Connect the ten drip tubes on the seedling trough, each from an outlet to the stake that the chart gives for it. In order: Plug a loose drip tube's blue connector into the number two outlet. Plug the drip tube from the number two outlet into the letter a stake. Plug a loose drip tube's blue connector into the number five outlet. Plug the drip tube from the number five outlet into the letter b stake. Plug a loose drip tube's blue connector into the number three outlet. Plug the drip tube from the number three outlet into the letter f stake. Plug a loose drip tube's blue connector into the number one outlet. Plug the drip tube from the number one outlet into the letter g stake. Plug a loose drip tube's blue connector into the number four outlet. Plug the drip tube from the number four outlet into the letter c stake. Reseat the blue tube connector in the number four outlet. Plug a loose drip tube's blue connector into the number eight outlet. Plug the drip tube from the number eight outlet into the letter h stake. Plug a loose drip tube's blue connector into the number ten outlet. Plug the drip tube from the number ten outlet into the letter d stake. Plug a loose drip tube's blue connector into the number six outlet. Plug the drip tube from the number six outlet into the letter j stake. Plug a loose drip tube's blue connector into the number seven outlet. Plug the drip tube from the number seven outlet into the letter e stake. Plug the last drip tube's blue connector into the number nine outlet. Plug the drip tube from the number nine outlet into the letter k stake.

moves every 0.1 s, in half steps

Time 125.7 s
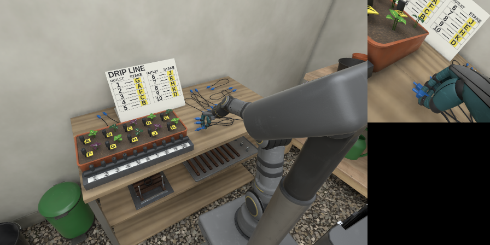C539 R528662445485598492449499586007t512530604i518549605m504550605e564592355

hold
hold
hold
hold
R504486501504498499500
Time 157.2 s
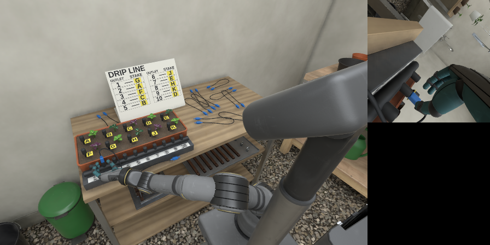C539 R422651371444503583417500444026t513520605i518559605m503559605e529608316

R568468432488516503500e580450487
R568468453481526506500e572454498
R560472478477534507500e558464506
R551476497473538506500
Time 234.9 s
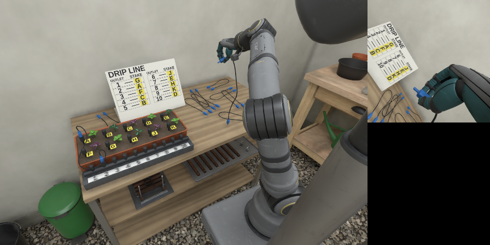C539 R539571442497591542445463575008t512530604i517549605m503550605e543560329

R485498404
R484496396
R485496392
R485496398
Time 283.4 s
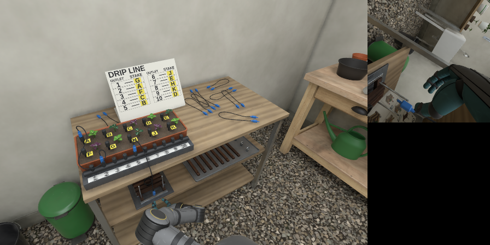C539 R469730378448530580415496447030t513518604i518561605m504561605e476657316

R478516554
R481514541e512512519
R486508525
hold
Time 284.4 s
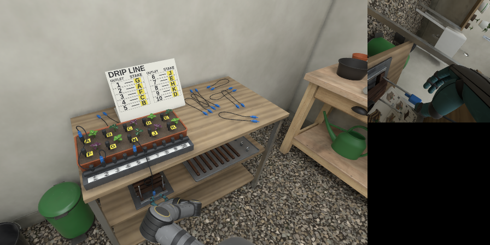C539 R466732384447529580416495446030t513518604i518561605m504561605e478660320

R490506517t500502500m500498500
R487506520503498503500t500504499i500497499e511504516
R486506525503496503500t500501500i500498500m500498500
R486506525t500502500i500497500e517502524
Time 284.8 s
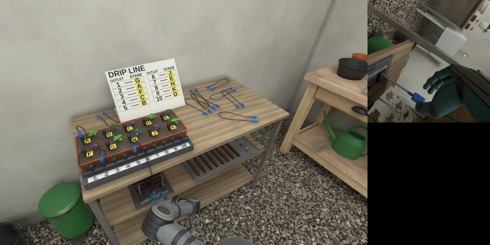C539 R464733387446527580417495445025t513520604i518558605m504559605e480662322

R486504525503496503500t500506499i500495499m500498499
R489504520t500500501i500499500m500499500e516500520
R490504515502498501500i500502500
R495502510
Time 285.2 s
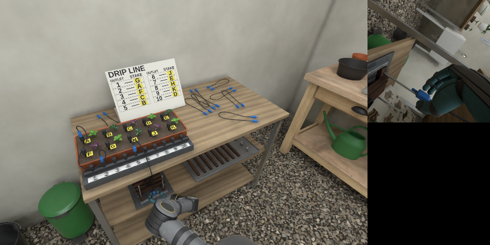C539 R462734391444525579418495443023t513521604i518556605m504558605e482662325

Rt500499500
hold
hold
Rt500504500i500498500m500497500
Rt500506500i500496500m500495500
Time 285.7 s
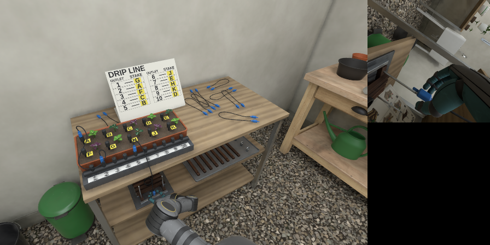C539 R461734391444524579418495443024t513521605i518558605m504557605e482662325

Ri500496500m500495500
Rt500505500i500496500m500495500
Rt500505500i500496500m500495500
Rt500505500i500496500m500495500
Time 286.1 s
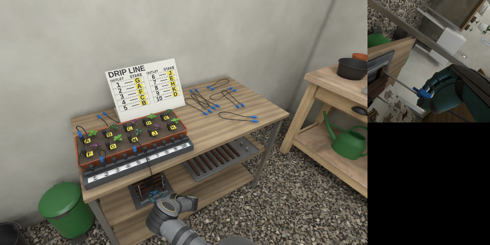C539 R461734391444524579418495443012t513527605i518553605m504551606e482662325

Rt500501500i500496500m500499500
Rt500502499i500499500m500499499
Rt501509497i500497498m500497498
Rt501515495i499493498m500495498
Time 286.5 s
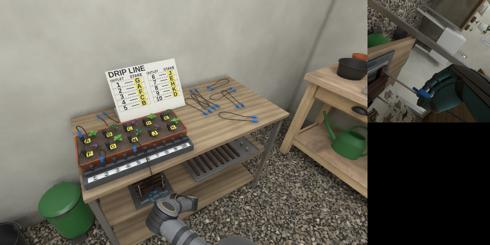C539 R461734391444524579418495443010t513528605i518551605m503550605e482662325

Rt501518494i499491497m500494498
Rt501516494i499490497
Rm500493497
R502498499i500490496
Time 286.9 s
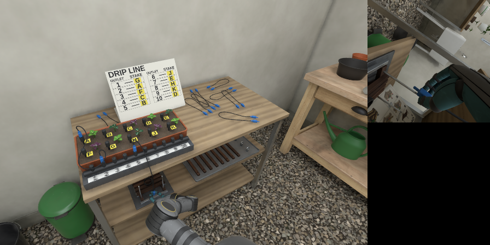C539 R461734391444524579418495443008t513530604i517551605m503550606e482662325

R505494488500502500500
R506488471500506500500
R512480449500510500500
R517470428500514500500e476448461
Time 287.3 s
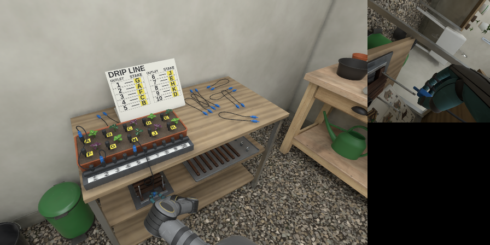C539 R462733388446525580417495445008t513530604i518551605m503550605e481660324

R521454415501518498500
R520438411501522498500
R509414422501524498500
R497398440501526498500e483392399
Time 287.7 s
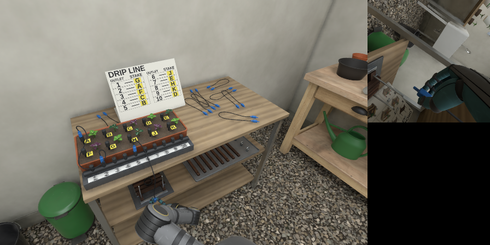C539 R465725376455525586411497454008t513530604i518550605m503550605e477648315

R486384460502528499500e487396377
R481378472502528499500
R479374479502528499500
R480372483502528499500
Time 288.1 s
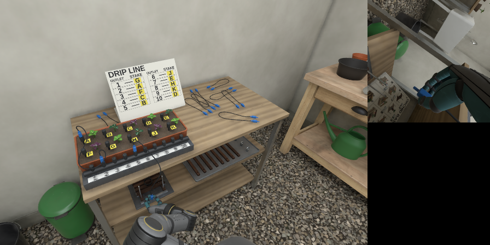C539 R463707371467524591406498467008t513530604i518550605m503550605e476631297

R478372483502528499500
R477372484502526499500
R478380483502526499500e629386423
R481390485500524500500
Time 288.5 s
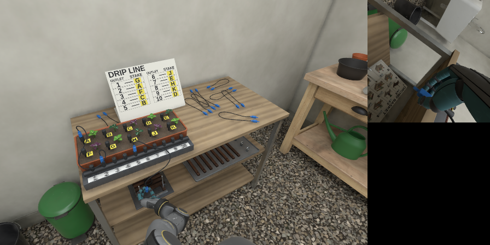C539 R460687368480523595402499480008t513530604i518550605m503550605e491612281

R486412487499520498500
R489434491498514499500
R492460494
R495478497500504500500
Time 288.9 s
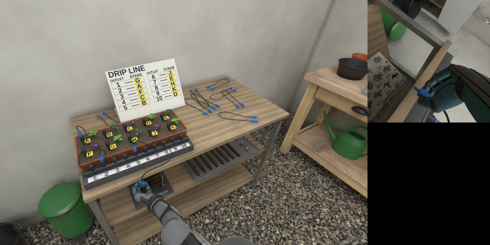C539 R458675366489523597401500489007t513530604i518550605m503550605e507603276

hold
hold
R501498502
hold
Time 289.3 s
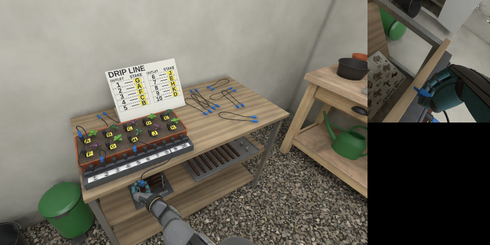C539 R458674366490523597401500490007t513530604i518550605m503550605e508602276

hold
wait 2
R501494502
R501484502e502484499
R501468502e500468500
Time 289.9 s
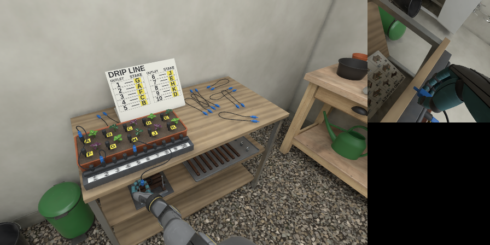C539 R458673366490523597401500490007t513530604i518550605m503550605e509602276

R502452501t500515495m501493497e502452499
R502436499e513440500
R502432499e516436499
R500432500e513436500
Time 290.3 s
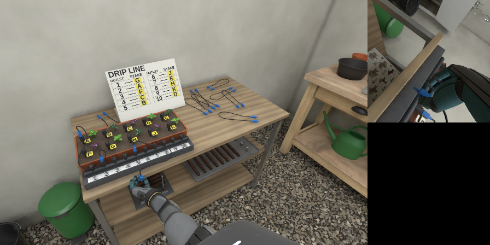C539 R458664366490523597401500490008t513529604i518550605m503549605e510594276

R501438502e504438501
R501440502e500440500
R501440502e500440500
R501440502e499440498
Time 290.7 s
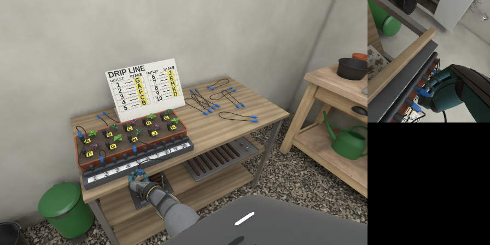C539 R458655366490523597401500490008t513529604i518550605m503549605e511585276

R501440502e502440499
R502442501e500442500
R502442501e500442500
R502442501e498442499
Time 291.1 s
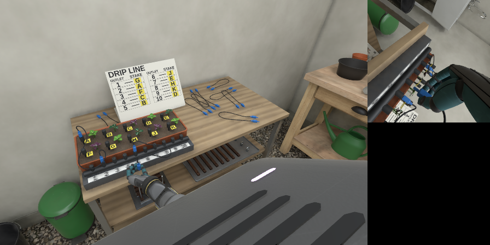C539 R458646366490523597401500489008t513529604i518550605m503549605e511576276

R501444502e494442500
R501454502e481448499
R501470502
hold
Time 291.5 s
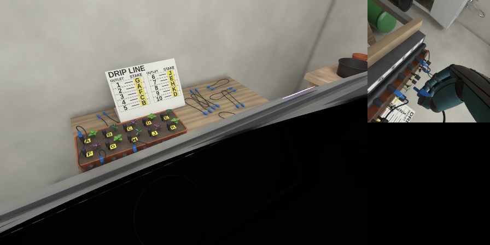C539 R458640366490523597401500490008t513529604i518550605m503549605e509568276

hold
hold
hold
hold
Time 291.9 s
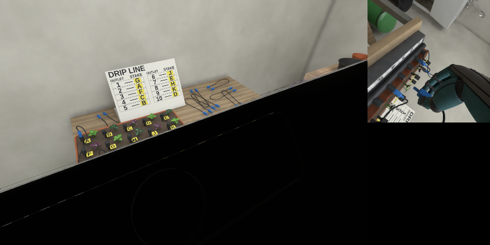C539 R458639366490523597401500490008t513529604i518550605m503549605e508567276

hold
R497484505
R495466510
R489440514
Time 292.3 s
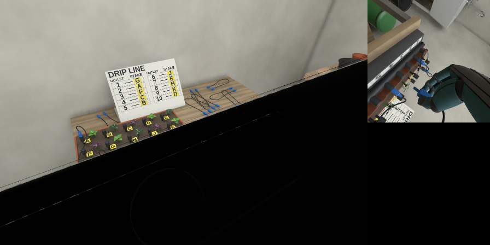C539 R457638367490523597401500490008t513529604i518550605m503549605e510567276

R487420518
R483402520
R479388521
R477376521500502500500
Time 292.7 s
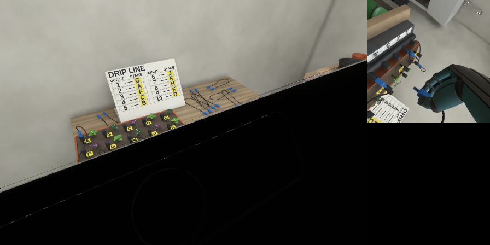C539 R454623370489523597401500489008t513529604i518550605m503549605e517565272

R478370523
R476368526
R474374531
R457388544
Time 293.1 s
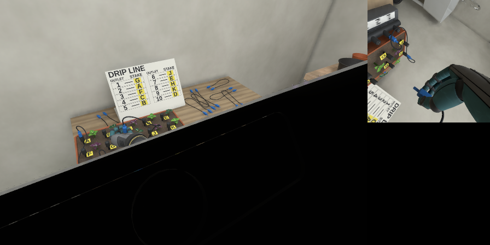C539 R450604373490524597401500490007t513530604i518550605m503549605e522565269

R439410555
R435440556
R440466551
R450482542
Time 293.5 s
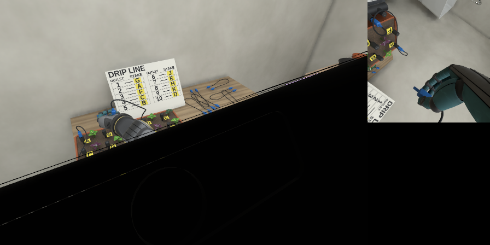C539 R441595381491523597400501491007t513530604i518550605m503549605e521563280

R453490539
R450494542
R439496549e435518540
R428500559
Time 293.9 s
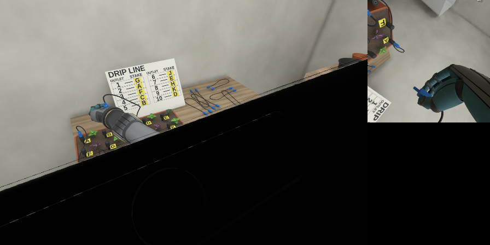C539 R433593387491523597400500491007t513530604i518550605m503549605e515565286

R424504562
R429510563
R434512561
R436524565
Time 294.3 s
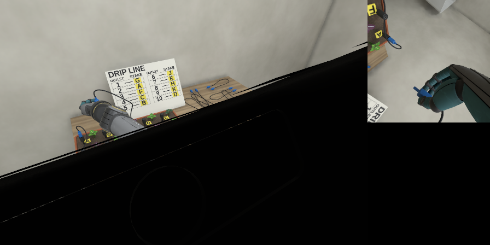C539 R422594396491523597400500491007t513530604i518550605m503549605e505569294

R433540572
R440568574e407578544
R452590572e398592528
R464598563e399600517
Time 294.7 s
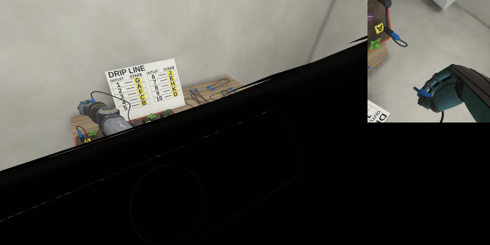C539 R413604407491524597400500491007t513530604i518550605m503549605e493579302

R470594555e412602513
R476580545
R481566535e453574516
R488544524
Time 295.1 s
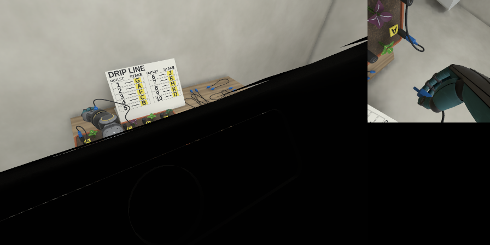C539 R410616414491524597400500490007t513530604i518550605m503549605e481593305

hold
hold
R501502502
hold
hold
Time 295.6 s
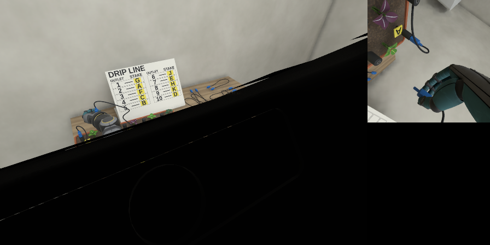C539 R409618415490523597400500490007t513530604i518550605m503549605e479596306

Rt501516494i499492497
hold
R502502501
R503508503
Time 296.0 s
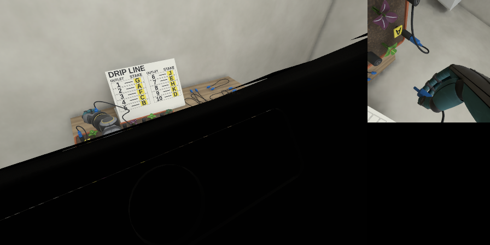C539 R409618415490523597400500490007t513530604i517550605m503549605e479596306

R503516503500502500500
R504526505
R504534505500504500500
R504542505502504499500
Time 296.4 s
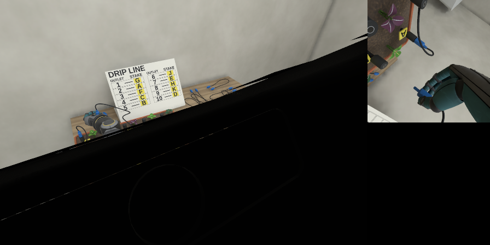C539 R409622416492523597400500491007t513530604i517550605m503549605e478599306

R503548503502506499500
R501550504502506499500
R501550502502506501500
R501550504502506501500
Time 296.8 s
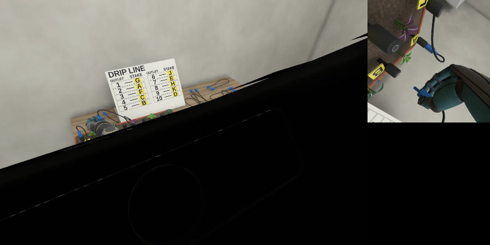C539 R409630416495522597400500494007t513530604i517550605m503549605e475604304

R502546501
R502538501502504499500
R502528501
hold
